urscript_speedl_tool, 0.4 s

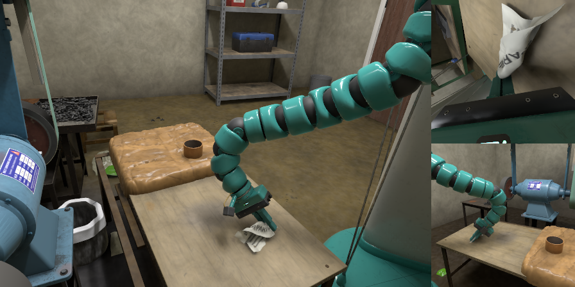R 188 581 616, 66 70 -28, -65 71 26, 2. Camera 598, 2 46 89, 100 -5 0

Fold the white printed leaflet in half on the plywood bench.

speedl(in_tool([0.001, -0.004, 0.003, 0.09, 0.01, 0.02]), a=5)
rq_move(255)
